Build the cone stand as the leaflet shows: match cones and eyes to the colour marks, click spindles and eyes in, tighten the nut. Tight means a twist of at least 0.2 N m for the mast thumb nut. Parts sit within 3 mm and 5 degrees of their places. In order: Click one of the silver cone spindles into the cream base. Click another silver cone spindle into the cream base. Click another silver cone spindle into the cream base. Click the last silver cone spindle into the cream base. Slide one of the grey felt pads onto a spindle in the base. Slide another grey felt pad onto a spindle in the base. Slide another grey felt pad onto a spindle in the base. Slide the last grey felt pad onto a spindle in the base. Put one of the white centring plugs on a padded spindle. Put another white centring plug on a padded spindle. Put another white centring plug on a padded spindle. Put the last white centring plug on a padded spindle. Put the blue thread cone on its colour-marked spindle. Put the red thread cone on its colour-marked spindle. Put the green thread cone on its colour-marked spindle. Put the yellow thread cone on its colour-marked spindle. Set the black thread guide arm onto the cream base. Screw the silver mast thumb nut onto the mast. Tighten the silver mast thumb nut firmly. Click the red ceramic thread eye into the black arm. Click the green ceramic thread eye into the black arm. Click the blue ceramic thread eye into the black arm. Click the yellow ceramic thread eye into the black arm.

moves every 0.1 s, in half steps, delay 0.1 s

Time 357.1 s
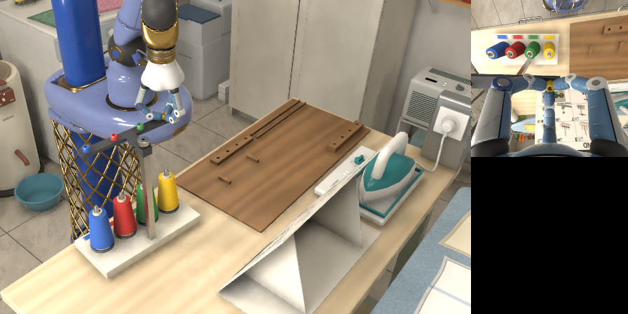C536 R469657497499600499597501526010t500487632i512508632m490506632e459585576

R500494500t499507496
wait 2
Rt500505497i491495494m507498496
Rt500502499i497498498m502499499
Rt500499500i501500500m499500500
Rt500498500i501501500m499501500
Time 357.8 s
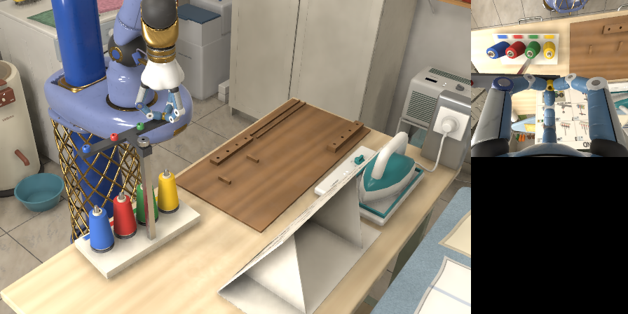C536 R469657497499600499597501526011t500486633i513508633m490506633e458585576

Rt500498499i501501499m498501499
Rt500498499i502501499m498501499
Rt500495499i505503499m494504499
Rt500494500i506503500m493504500
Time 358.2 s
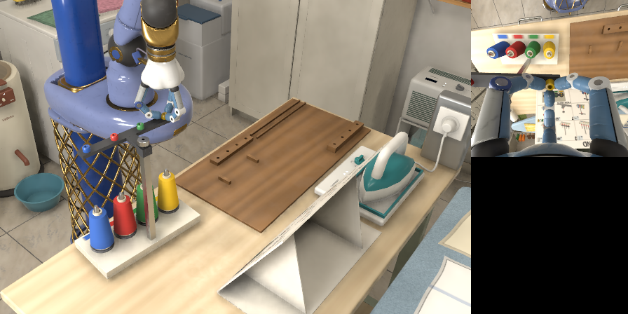C536 R469656497499600499597501526016t500484632i515509632m488507632e458585576

Ri503502500
Ri501500500
hold
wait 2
R499502502
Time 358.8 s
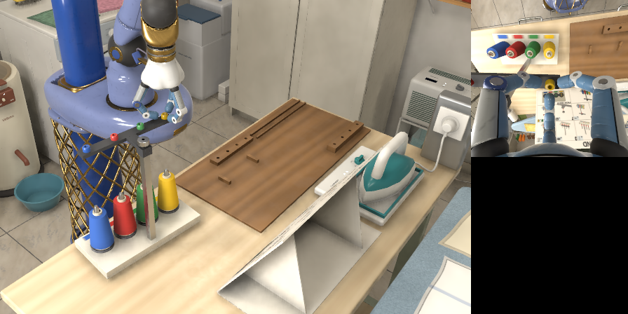C536 R469656497499600499597501526027t500478632i519511632m482511632e458585576

R499504504t500503500i498499500m502499500
Rt500506500i496498500m504497500
hold
Rt500504500i496498500m504497500
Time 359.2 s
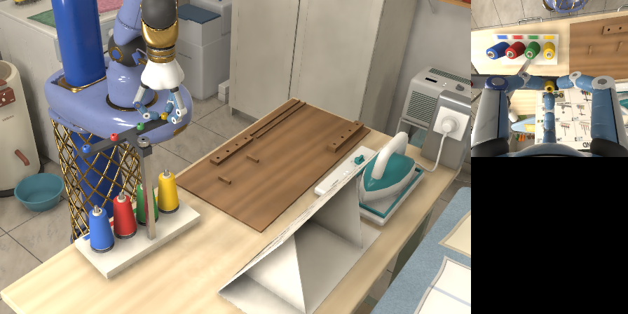C536 R469657498499600499597501526024t500481632i518510632m483510633e458585576

Rt500503500i496497500m504498500
Rt500503500i496497500m504498500
Rt500504500i496497500m505498500
Rt500499500i498499500m501500500
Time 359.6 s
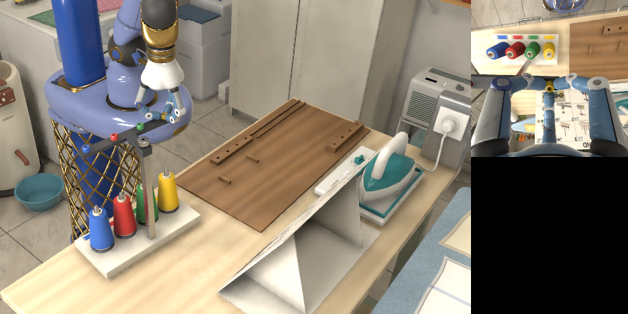C536 R469657498499600499597501526014t500485633i513507633m487507633e458585576

Rt500502498i496498497m504498497
Rt500504496i493496494m507496494
R500502500t500507495i490495492m510494492
R502504501m509495493
R499508502i491495494
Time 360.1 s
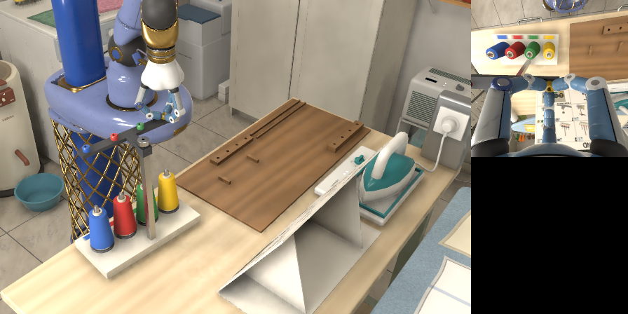C536 R469657498499600499597501526011t500486631i512507631m489506632e458585576

Rt500506497m508496495
R495506502i492495495
R492506503
R492506503
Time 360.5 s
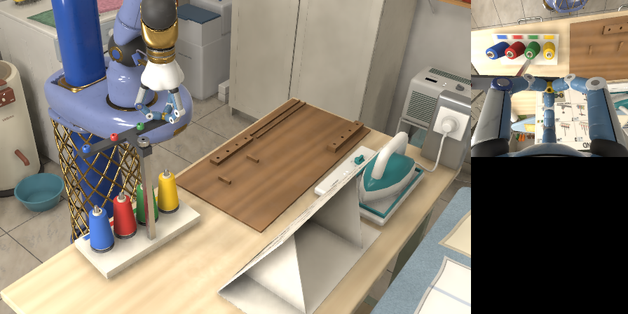C536 R469658498499600499597501526011t500487631i511507631m488506631e458585576

R490504504
R490504504
hold
hold
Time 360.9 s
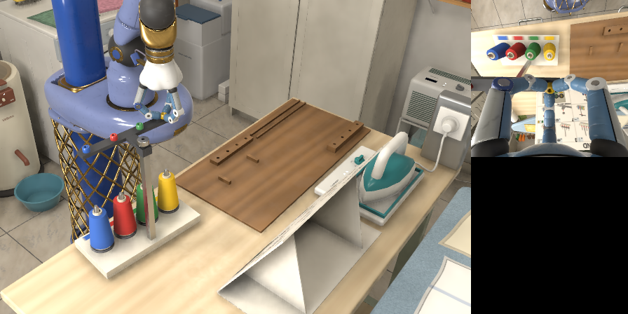C536 R468658498499600499597501526011t500488631i511508631m488507632e457585577

R497504501
R502504501
hold
R499502502t500504498m510494494
R499500502
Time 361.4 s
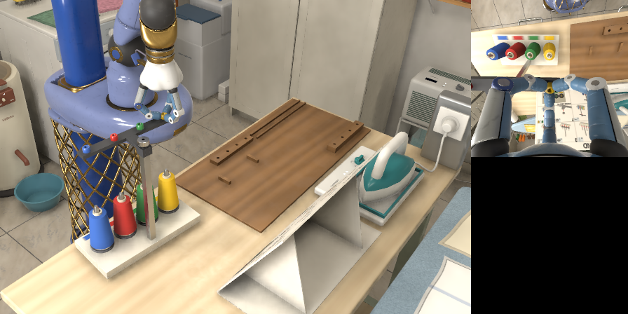C536 R469658498499600499597501526011t500487631i511507631m488507632e458585577

R499496502t500503498i494495496m508496495
Rt500501499i498499499m503499499
Rt500500499i500501500m499501500
Rt500499500i501501500
Rt500498499i501501499m498501499
Ri502501499m498501499
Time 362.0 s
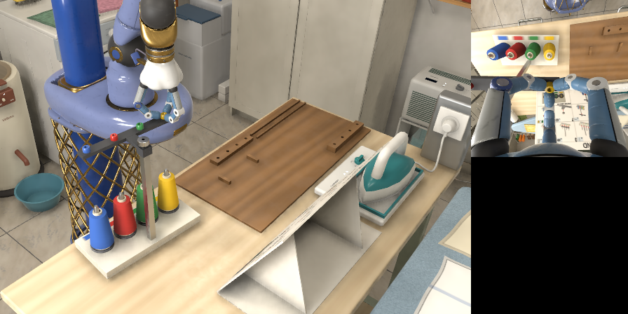C536 R468657498499600499597501526014t500485631i512508632m486508632e458585577

Rt500494501i505503500m495503500
Rt500494501i505503501m494504500
Ri505502501m496503501
Ri503501501
Rt500499501
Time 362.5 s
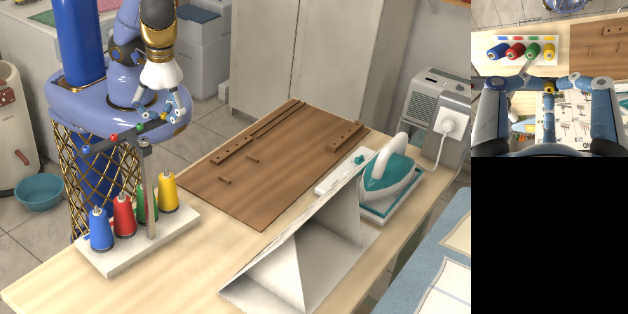C536 R468657498499600499597501526026t500479632i517511632m481511632e457585577

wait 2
R503498499
R503496499t500503500i498499500m502499500
Rt500506500i496497500m504497500
hold
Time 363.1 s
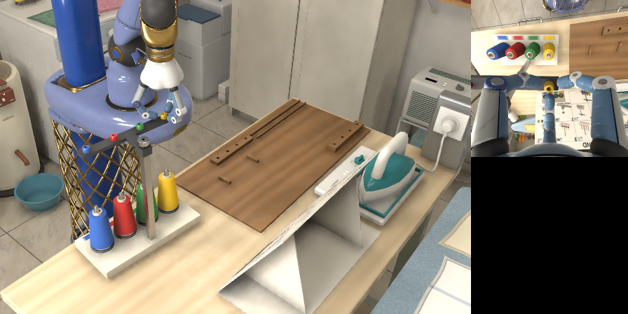C536 R469657498499600499597501526027t500479633i518511632m481511633e458585577

Rt500504500i496497500m504497500
Rt500504500i496498500m504498500
Rt500504500i496498500m504498500
Rt500499499i496498500m505498500
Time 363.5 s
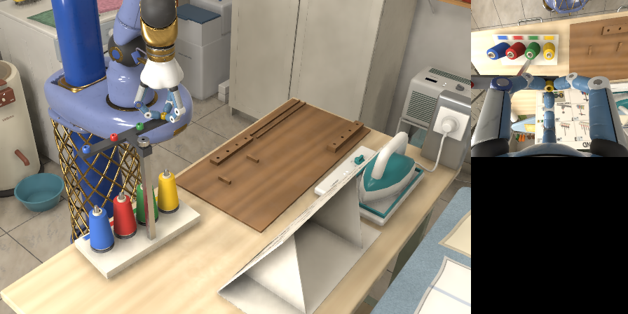C536 R469657498499600499597501526016t500485633i514508632m485508633e458585577

Rt500498499i496498500m505498500
Rt500502498i498499498m502499498
Rt500507497i494497495m506497495
Rt500509495i491495492m509495492
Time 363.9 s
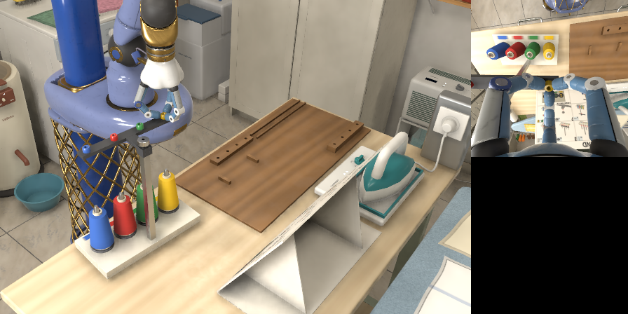C536 R469657498499600499597501526012t500485632i512506633m488507633e458585577

hold
Rt500507496
R502504501i491495494
R500508500
R497508501
R495508502
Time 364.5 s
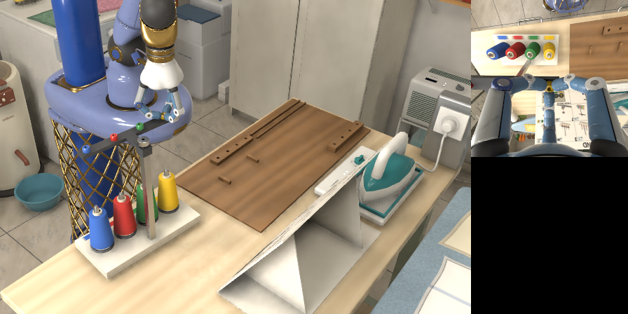C536 R469657498499600499597501526010t500487632i511507631m488506631e458585576

R493506502m509496495
R493506502
R493506502
R492506503
hold
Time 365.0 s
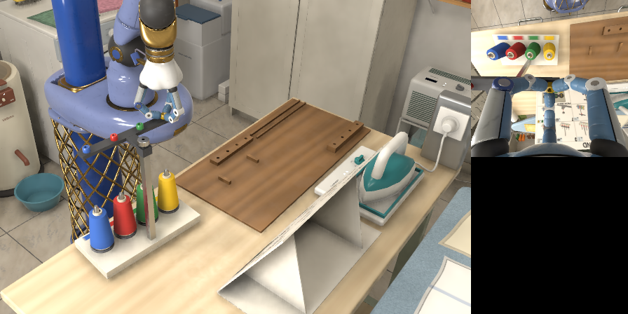C536 R468657498499600499597501526011t500488631i511508631m488507632e457585577

R493506502
R498506499e512504498
R501506498
R501506498
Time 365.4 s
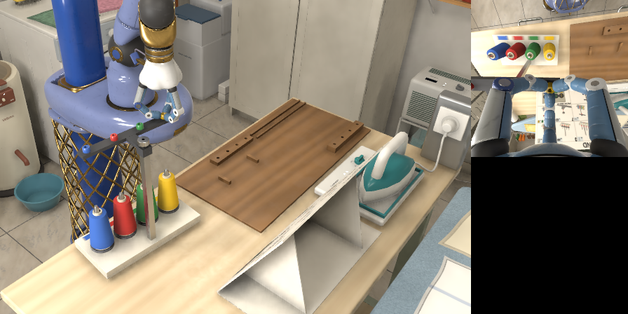C536 R468657498499600499597501526011t500488631i510508631m488508632e458585577

hold
R500500500
R500494500i492495495m510496494
hold
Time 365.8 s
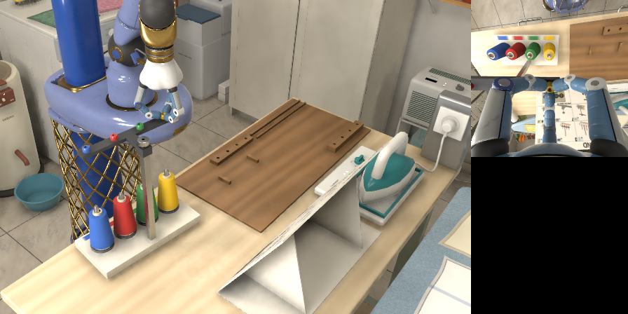C536 R468657498499600499597501526010t500488632i511507632m488507632e458585577

Rt500506496i491495494
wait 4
R499496502
hold
hold
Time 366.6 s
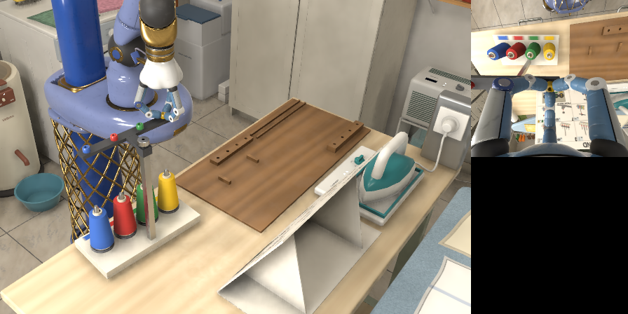C536 R468656498499600499597501526010t500488632i511508632m489508632e458585577

hold
R500502500
R500504500i490495494m510497495
R500506500
R500508500
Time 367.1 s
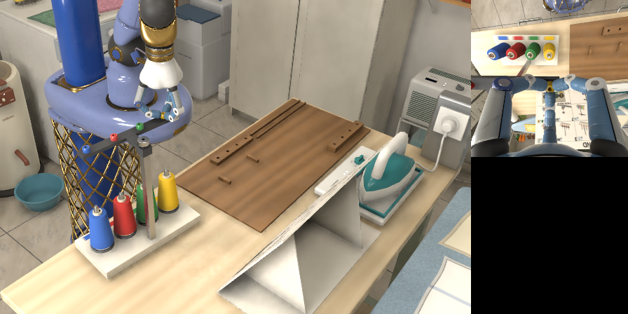C536 R468657498499600499597501526010t500488632i511508632m489508632e458585577

R497508501
R495506502
R492506503
R490506504
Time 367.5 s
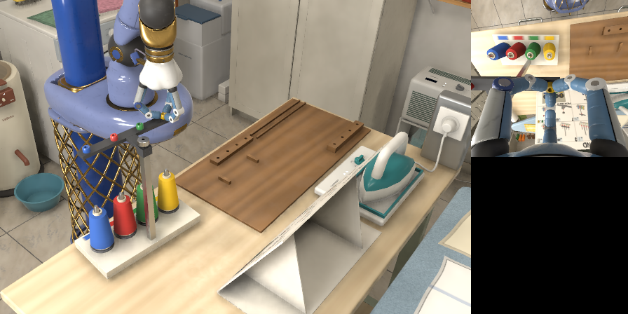C536 R468657498499600499597501526011t500488631i511508632m489509632e458585577

R490504504
R490504504
hold
hold
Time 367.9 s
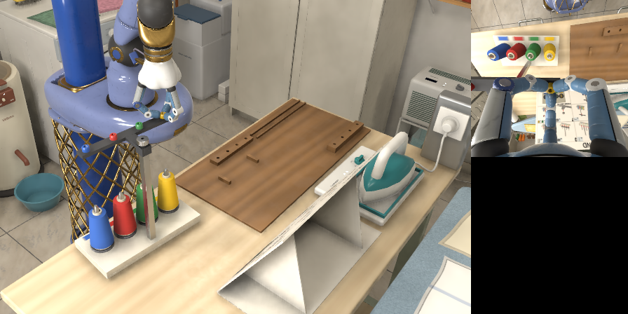C536 R468657499499600499597501526011t500489631i510509632m488510632e457584577

hold
R494506500
R498506499
R505506498
hold
Ri492495495
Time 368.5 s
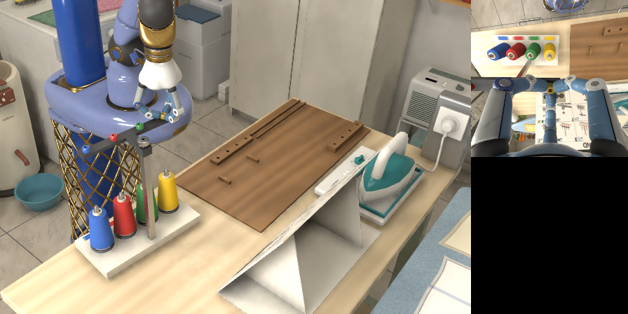C536 R468657498499600499597501526011t500489631i510509632m488510632e458585577

R500500500
R499494502
Ri491495494m510495494
R499496502
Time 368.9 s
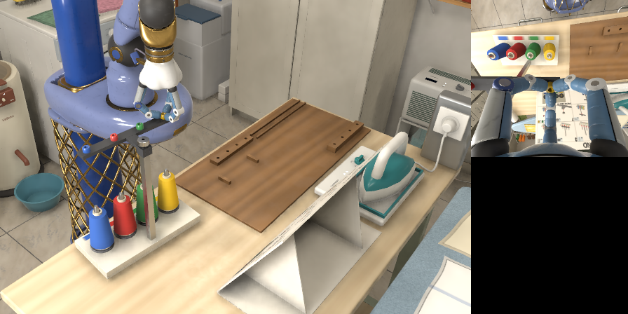C536 R468657498499600499597501526011t500488631i511508632m489509632e458585577

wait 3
R500496500
hold
hold
Rt500504497i492497495m508496495
Rt500501499i497499499m503499499
Rt500499500i501500500m499500500
Rt500499500i501501500m499501500
Rt500498499i502501499m499501499
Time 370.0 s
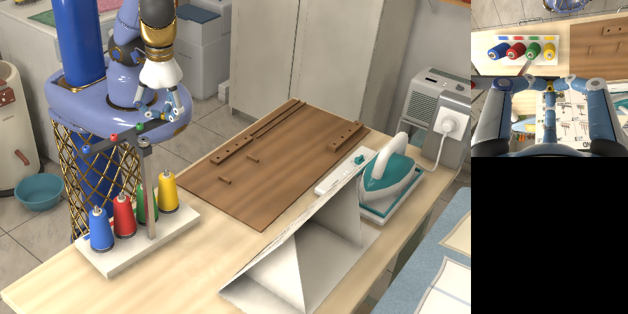C536 R468657498499600499597501526012t500487632i511509633m488509633e458585577

Rt500498499i502501499m498501499
Rt500494500i505502500m495503499
Rt500493501i506502500m494502500
hold
Rm498500500
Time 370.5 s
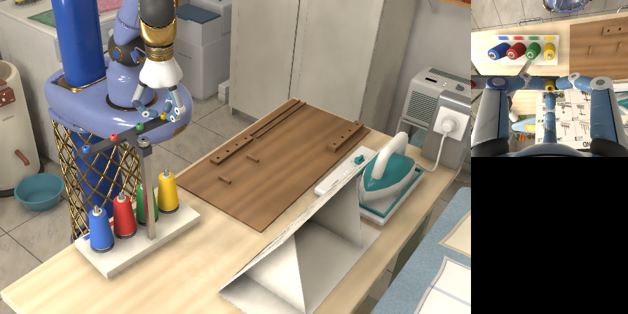C536 R468656498499600499597501526025t500480632i517511632m483512633e458585577

Rm499499500
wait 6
R500500500
hold
hold
R481476499t500494500i505502500m495503500
R460452499t500489501i510505501m491506501
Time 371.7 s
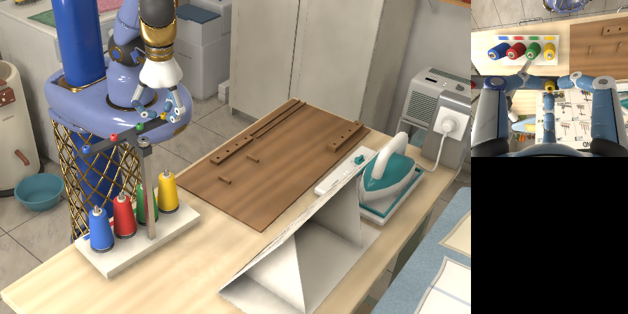C536 R468656498499600499597501526028t500478632i519511632m481511633e458585577

R430450498t500486506i514508508m486508508
R410462499t500482514i514508513m486508513
R400470497t500483513i512507511m488507511
R399472499t500488508i510506507m490505507
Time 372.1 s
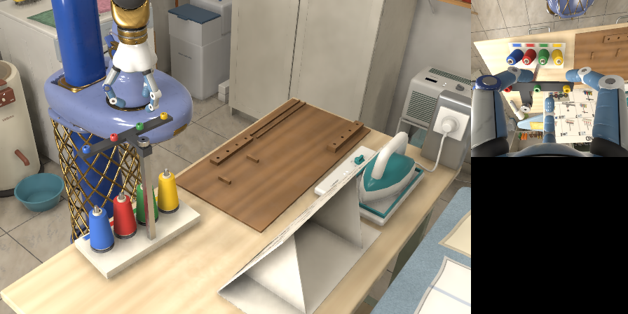C536 R453647498499600499597501526063t500460642i534520642m466520642e452583578

R408474498t500494502i506503503
R425478498t500497500m497502501
R457486500t500500499
hold
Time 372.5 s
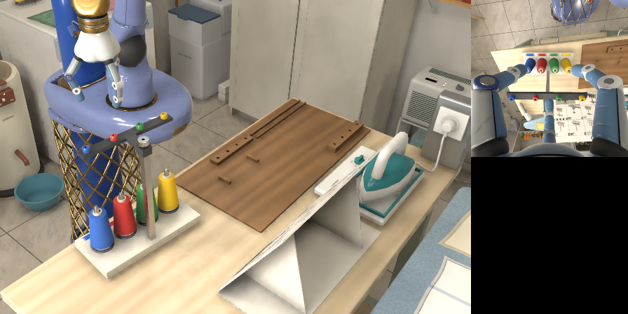C536 R435642497500600499597501526080t500451647i541524646m459524647e446582577

hold
hold
hold
hold
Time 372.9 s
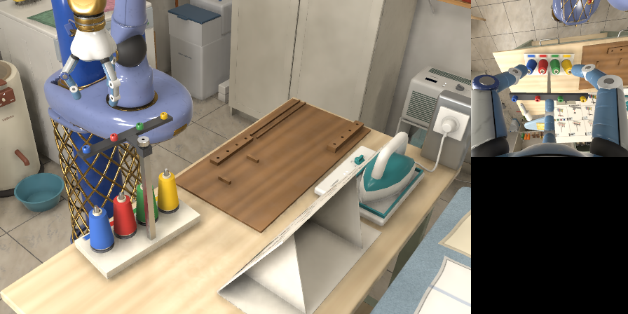C536 R434641498499600499597501526080t500452646i542524647m459524647e445581577

hold
hold
hold
hold
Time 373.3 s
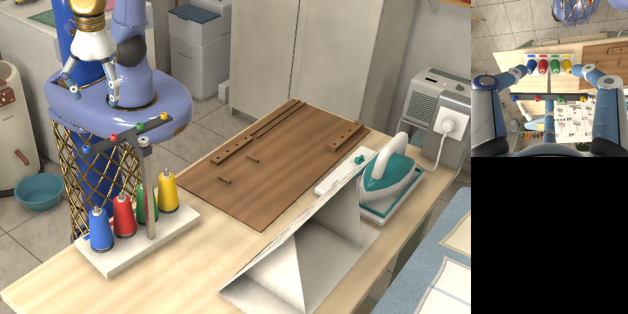C536 R434641498499600499597501526080t500452646i542524647m459524647e445581577

hold
hold
hold
hold
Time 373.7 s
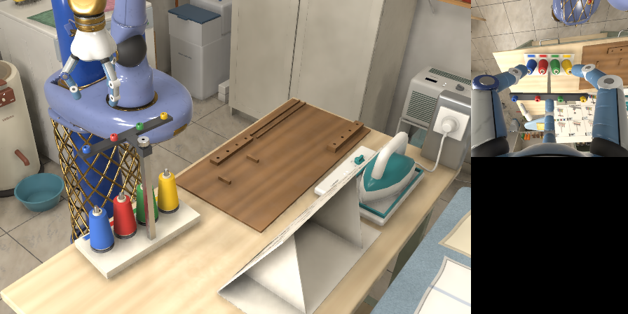C536 R434641498499600499597501526080t500452646i542524647m459524647e445581577

done
